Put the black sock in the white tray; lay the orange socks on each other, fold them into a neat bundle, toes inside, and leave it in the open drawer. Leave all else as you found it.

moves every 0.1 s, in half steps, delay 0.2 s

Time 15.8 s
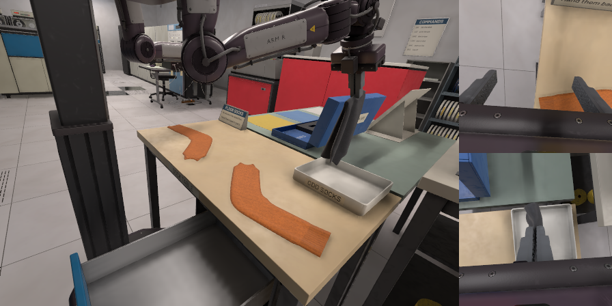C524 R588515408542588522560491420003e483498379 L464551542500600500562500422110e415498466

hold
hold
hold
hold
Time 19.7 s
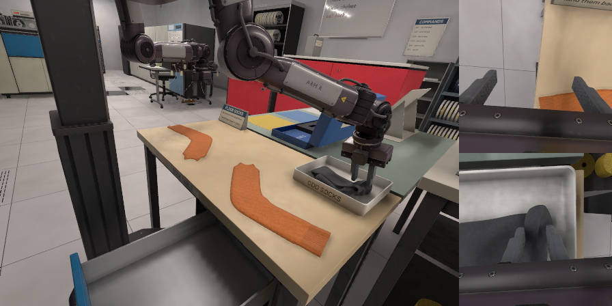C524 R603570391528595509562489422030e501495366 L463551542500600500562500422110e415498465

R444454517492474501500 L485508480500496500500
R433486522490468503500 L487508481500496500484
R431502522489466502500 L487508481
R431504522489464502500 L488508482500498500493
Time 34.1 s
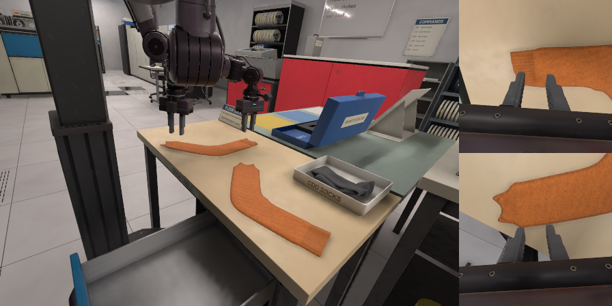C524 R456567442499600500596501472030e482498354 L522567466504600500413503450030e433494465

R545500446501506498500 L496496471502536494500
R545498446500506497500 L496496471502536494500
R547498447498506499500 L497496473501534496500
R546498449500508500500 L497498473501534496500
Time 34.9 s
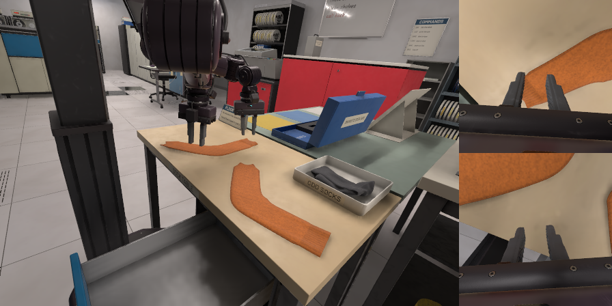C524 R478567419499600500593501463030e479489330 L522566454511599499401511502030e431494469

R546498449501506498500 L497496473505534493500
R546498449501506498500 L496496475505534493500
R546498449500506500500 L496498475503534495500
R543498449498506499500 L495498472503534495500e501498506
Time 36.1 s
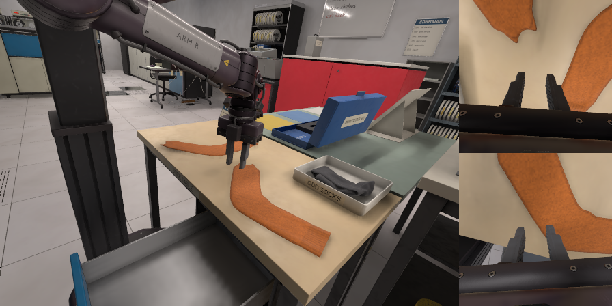C524 R509566384499600500587501450030e445481333 L520565436522598498434516573030e434491477

R545498446500506500500 L496496475506534495500
R544498448500506500500 L496496475506534495500
R546498449498506499500 L495498472509532494500
R549500444498506499500e538528536 L496500471509532494500
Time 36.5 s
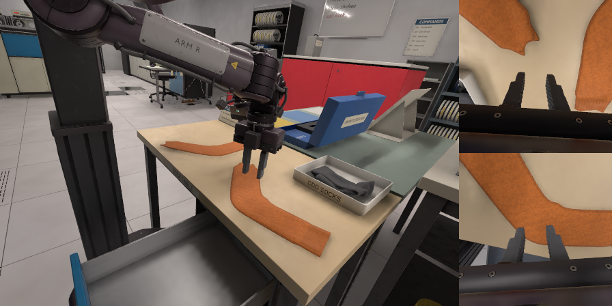C524 R520565372499600501584501446030e444487347 L520564430526597497455514588030e437489479

R551504438500506500500e550530530 L496504468509532494500
R556510434500508500500 L495508465509532494500
R561514430498508499500 L494514464509534494500
R562514429498506499500 L494516464510532492500
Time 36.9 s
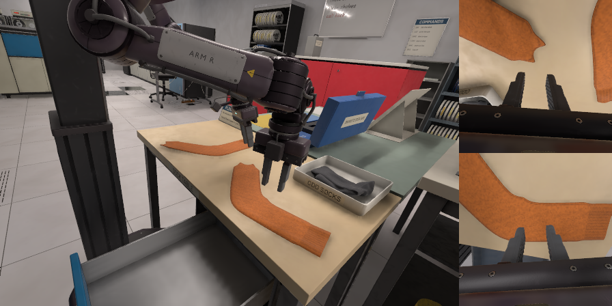C524 R532566360499600501582501442030e454493354 L519565423529596497479509597030e442487480

R561514430500506500500 L494516464510530492500
R549512444 L493512471508524496500
R535508461498502499500 L495508479505518496500
R517502480498502499500 L496504492
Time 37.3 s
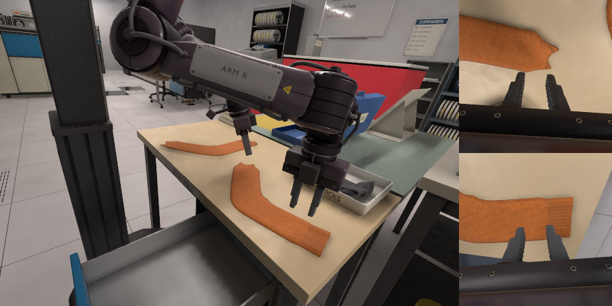C524 R546570345499600501579501438030e469496350 L519569415533594497503502600030e448484478

L497500498
hold
hold
hold
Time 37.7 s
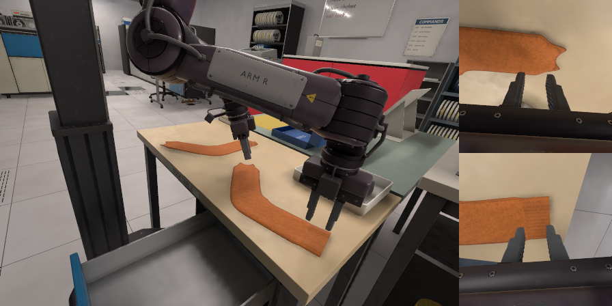C524 R550571341499600500578501437030e471496348 L519570413534594497509500600030e448484477

hold
R497498500
R496498502
hold
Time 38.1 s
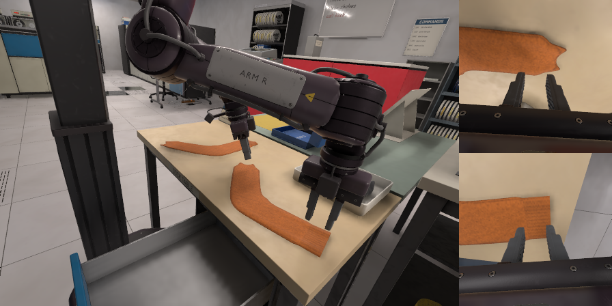C524 R549571341499600500578501437030e471496348 L519570413534594497509500600030e448484477

hold
hold
R497524500 L497524500500502500500
R497550500 L499550502
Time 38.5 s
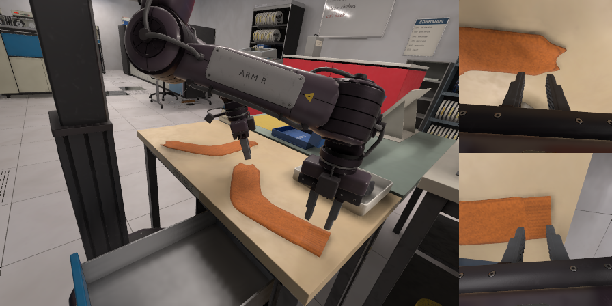C524 R549571341499600500578501438030e471496348 L519570413534594497509500600030e448484477

R497554498 L499554502
R498544499501500498490 L498544499500500500490
R494524501 L497526498
R492506504498500499480 L496506495498500499480
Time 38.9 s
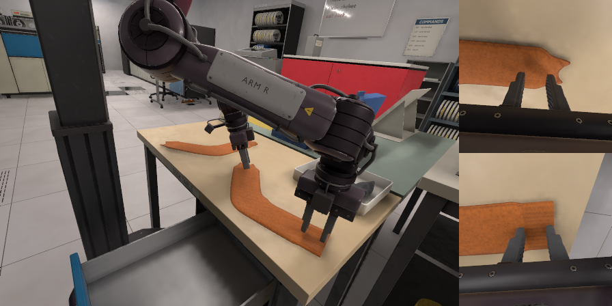C524 R549582341499600501578501438030e471494342 L519581413533594497510500600030e450484473

R488504506 L496502495
R488504506500502500490 L497502493500500500490
R491504506502502501490 L497502493502500501495
R491504506502500501490 L496502495500500500495
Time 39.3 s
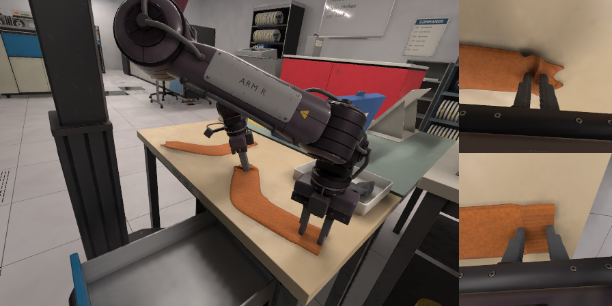C524 R548582342501600500578499437030e470493341 L519582411534594496509501600010e450484471

R489504505502500501490 L496502495500500500495
R488504506500500500495 L496502495500500500494
R489504505499500502495 L496502495500500500493
R492504501500500503495 L496502499
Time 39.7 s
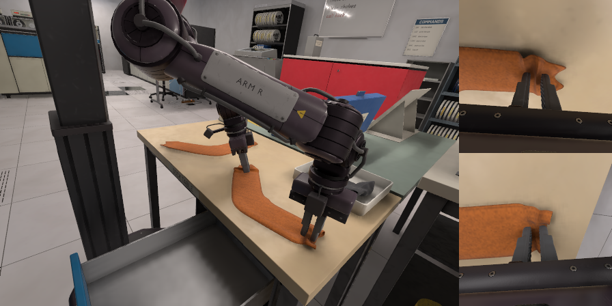C524 R547582343501600500578500437003e469493342 L519582410534594496509501600008e450485470

L496502502502500501495
hold
R494504501500500500500
hold
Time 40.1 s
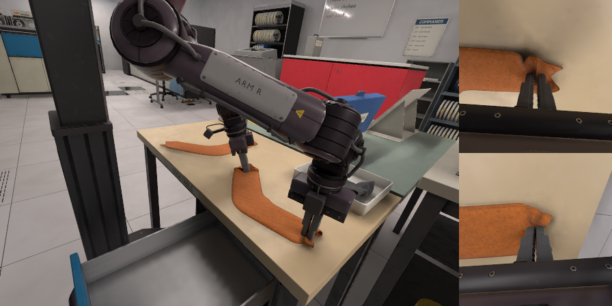C524 R547582343500600500578500437003e469494342 L519582410534594497509500600002e450485470

hold
hold
R490480500500500500500 L490478500
R484452499500500497500 L484450499500500500500e486504527
R481428499500498493500 L477426498498498499500e479504534
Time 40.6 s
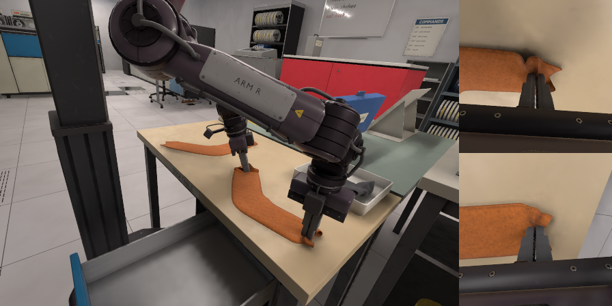C524 R547582343500600500578500437002e467494342 L518581410534594497509500600002e450485471

R477416506501494488500 L464418502499494502500e470508533
R475416522499488484500 L451420507498488503500
R480426540500482483500 L438430515495482507500
R487446557501474484500 L433448526493476507500
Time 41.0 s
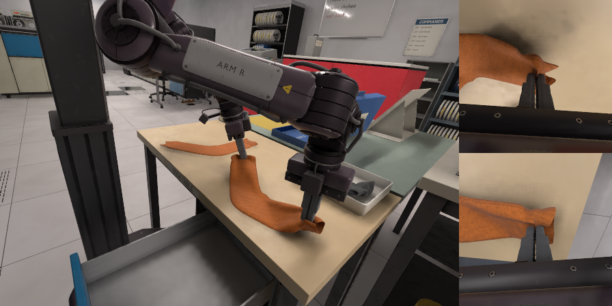C524 R543566344507600500580494440002e457493347 L512565409533594496506502600002e443487479

R494466571501470484500 L431468532493472507500
R497478578502468487500 L431482532493468510500
R494482581501468488500 L432486531493468510500
R493488583501468491500 L434490527493468510500
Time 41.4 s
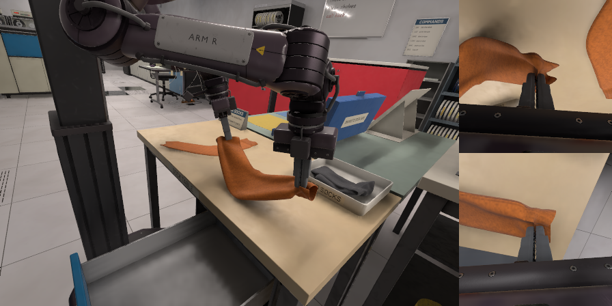C524 R540556357519598503589485456002e448488344 L498555415529596497487507599002e426492482

R491492586503468492500e501488471 L436496526493468510500
R491494586503468492500e512492469 L437500524493466510500
R490496588502468494500e524496466 L440500524494466508500
R489498590501466496500e536500469 L443500522494468508500
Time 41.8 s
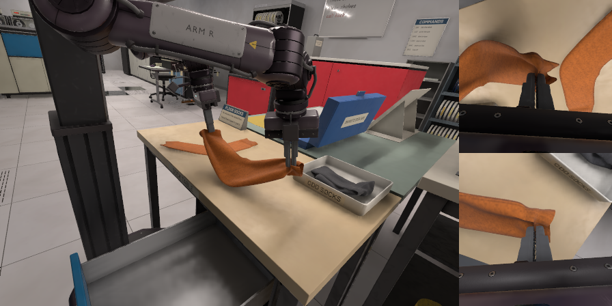C524 R539554376523597510596479479002e448485337 L483553421522597497463511592002e409494482

R489498590501466496500e543504477 L447500519496468509500
R486498590500468497500e549512486 L450500519496468509500
R485498592500468497500e554516496 L452500516497468508500
R484498593500468497500e556520507 L457500516497468508500
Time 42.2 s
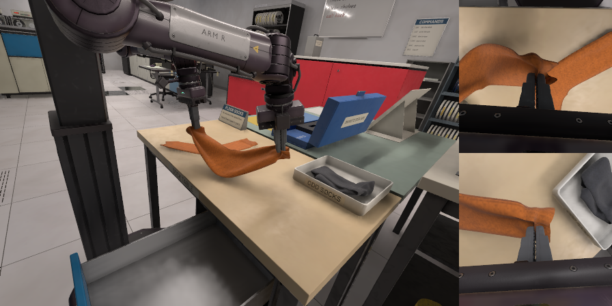C524 R537554396523596516597476504002e458487332 L471553425516599498440511579002e395493480

R484498593500468497500e558524518 L461500517497466508500
R484498593500468497500e557524527 L462500515497466508500
R482498595498468499500e554522538 L466500513499468509500
R480500596498468499500e553522547 L471502514499468509500
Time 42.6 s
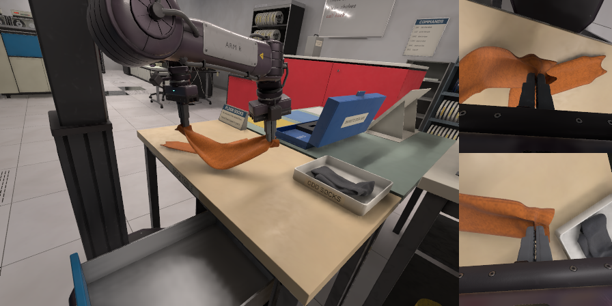C524 R533553417521596520592474528002e471491336 L462554429511599499421509561002e385492478

R480500596498468496500e551520550 L476504513499466509500
R478500594498468496500e548518553 L479504512500466507500
R479500590500470497500 L483502510501470508500
R481500572500476497500 L488502511501476506500
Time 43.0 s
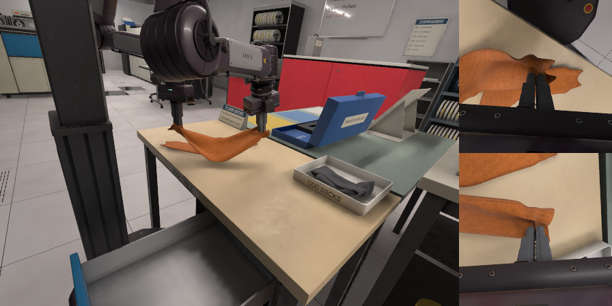C524 R529554438517596523582473550002e483496347 L457554432504600499408504539002e378490472

R487500550500482497500 L491502506500482503500
R493500524 L494500501500490503500
hold
hold
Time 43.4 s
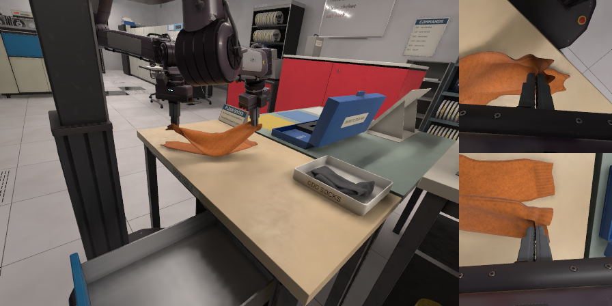C524 R525554452515596525572472563002e489497355 L454555434500600500403500523002e375490469

hold
R500498500500498500500
hold
hold
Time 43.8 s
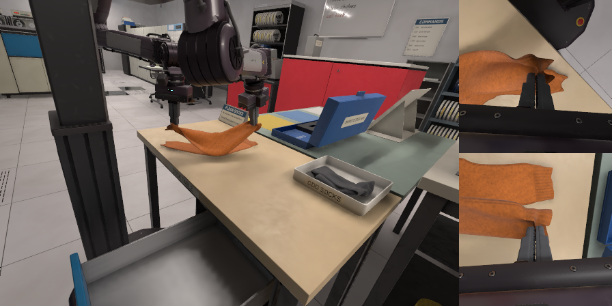C524 R525554452515596525572472563002e488497355 L454555434500600500403500522002e375490468

hold
hold
hold
hold
hold
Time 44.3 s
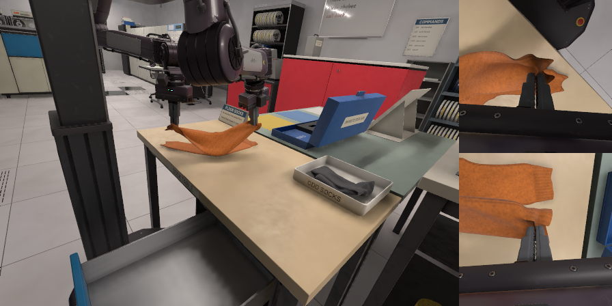C524 R525554453515596525572472564002e488497355 L454555434500600500403500523002e375490468

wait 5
R496522509499500502500 L498520510
R492544521495500504500 L494542523
R490550535491500506500 L489552536
R488550545490500508500 L488552545
R486550551486500510500 L484550550
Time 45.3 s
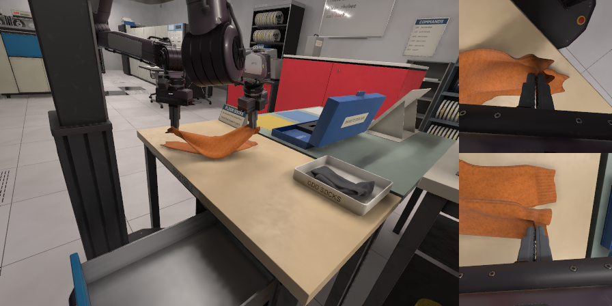C524 R524561456513597522573475564002e491497361 L454561437500600500403500523002e376489474

R484548550485500511500 L484548550
R486548544483500510500 L488548545e498488530
R489550536481500509500 L489550536e503492524
R492544526484500509500 L492544526e508496520
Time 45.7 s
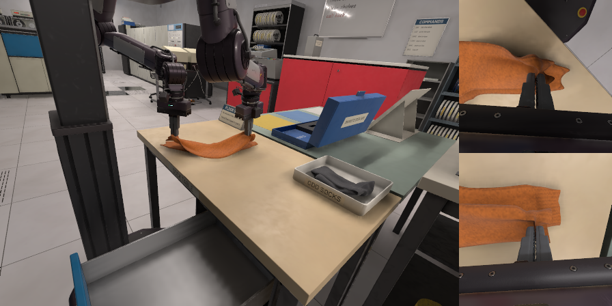C524 R522572467505599511574489566002e494496380 L451572448500600500403500523002e376486482

R494536515488500506500 L494536515e508498513
R498520503 L498520506e504500505
hold
R499500494
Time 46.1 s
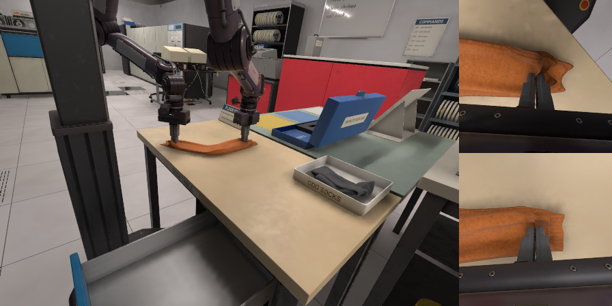C524 R520582473500600500574500567002e497492393 L449581454500600499403500523002e378485485

hold
hold
R503498500499500502540 L497498498500500500540
R504494501499500502540 L494496498501500498540
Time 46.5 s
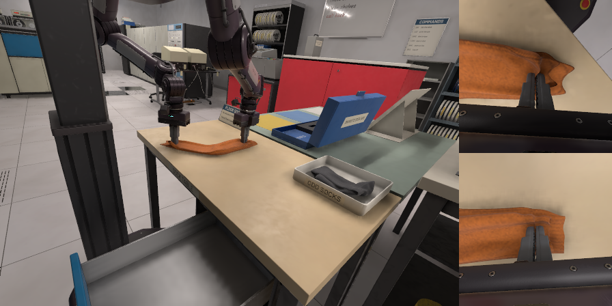C524 R520582472500600500574500567002e497492393 L449581454500600500403500523002e378485485

R509492504498500503540 L487494501500502497540
R515492506498500503540 L482494502498502496540
R517496507498500503540 L479496502499502494536
R516498509497502505537 L480498501499504494500
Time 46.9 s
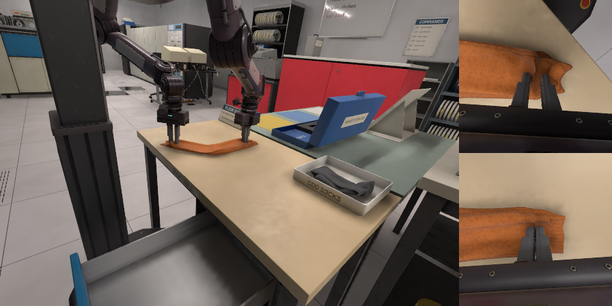C524 R522581473498600499574502567013e498490396 L447580454501600499403502523029e375483488

R511498505 L484500501499502494500
R506500502499500502500 L490502500
R504508498 L496508499
R501512498500500500486 L500514497500502500486
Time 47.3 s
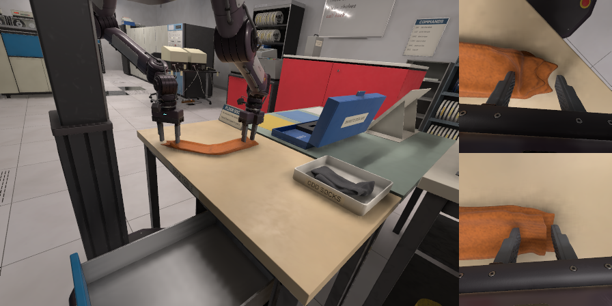C524 R525581475496600496575506566057e500488401 L444580455505600498403506525058e373479491

R496510495 L505510496
R494502491500500500472 L508502496500500500471
R491502489499500502500 L511502495500498497500
R489502488498500503460 L512502496500500497460
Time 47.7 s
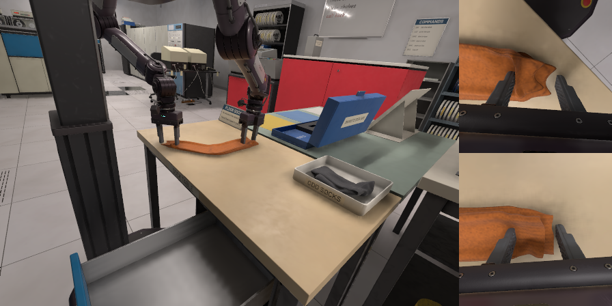C524 R525582475495600496575506566057e500487402 L444582455506600498403506526058e374480491

R489502488498500503500 L516500494499500494463
R491502489498500503490 L511500495501500496490
R491504489495500504492 L508502496499500494490
R489504488494500505485 L508502496497500493493
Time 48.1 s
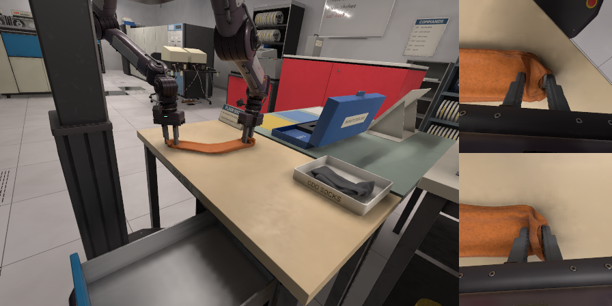C524 R523582473493600494574509566015e499488401 L447582454509600498404509525016e375481491

R488502486497500505500 L511500495499500494493
R489502488498500503500 L511500495500500497493
L511500495500500497490
R497502493 L502502497500500500495
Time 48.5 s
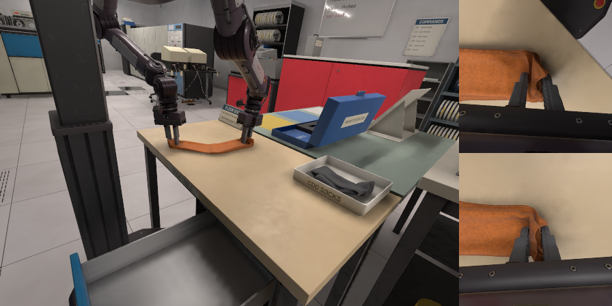C524 R521582472490599491574513566007e499487402 L449582454513599497404513525015e375480491

L498500499500500500500
hold
L500502497500500500493
L500500497500500500493
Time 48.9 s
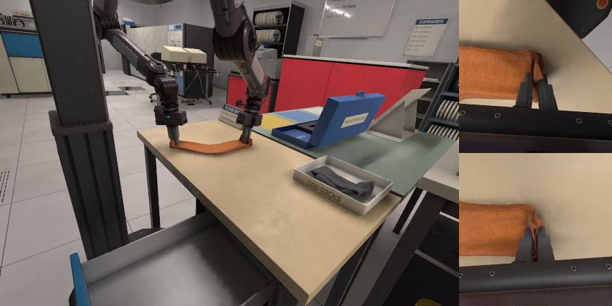C524 R521582471490599491574514566005e499488402 L450582454513599496404514525014e375480492

L500500497500500500493
hold
hold
hold
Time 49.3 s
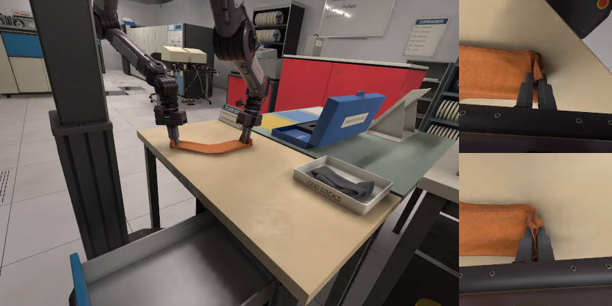C524 R521582471490599491574514566005e499488401 L450582453514599496404514525007e375480492

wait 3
L510476497500496503500
L526452494500492507500
L550442491501486513500
L570446490502480518500
L581466493502476521500
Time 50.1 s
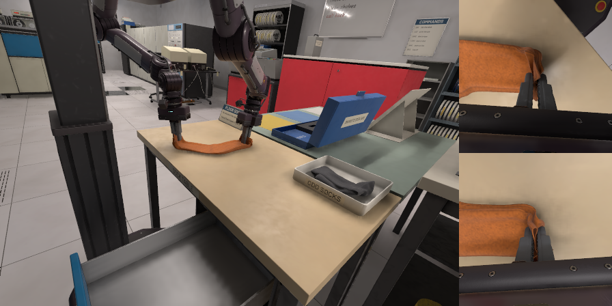C524 R520582471490599491574514566005e499488401 L456574453509600497402509519006e377484487

L582492491503474524500
L577518488504476522500
L568536489503478519500
L546544493502484514500
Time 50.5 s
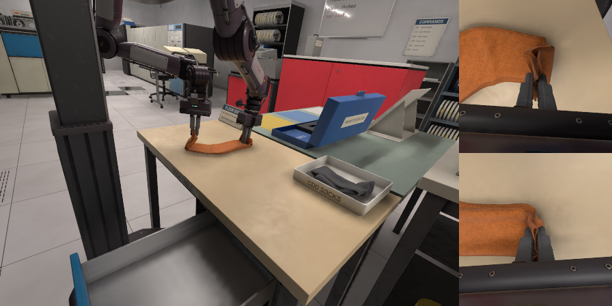C524 R521582471490599491574514566005e499488401 L473571451493600498400493501006e396497463

L525540496503492507500
L508522499
hold
hold
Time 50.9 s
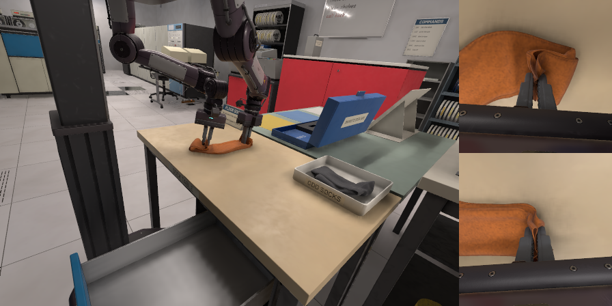C524 R521582471489599491574514566005e499488401 L480579451486599499401486493006e408498464

L500500497
L501500498500500500522
hold
L500498500
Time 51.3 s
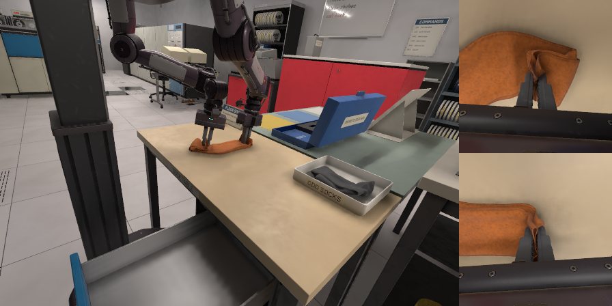C524 R521582471490599491574514566005e499488401 L480579451486599499401486493006e408498464

L501496498
L501494498
L501494498
L501490498
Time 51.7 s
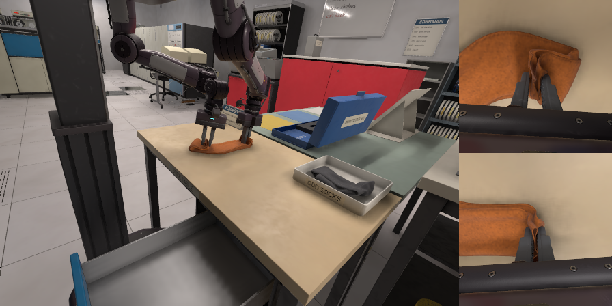C524 R521582471490599491574514566005e499488401 L481579451486599499401486493028e408498463

L501470498
L498446503
L482434522502500497500
R495498497 L466434542503500492500
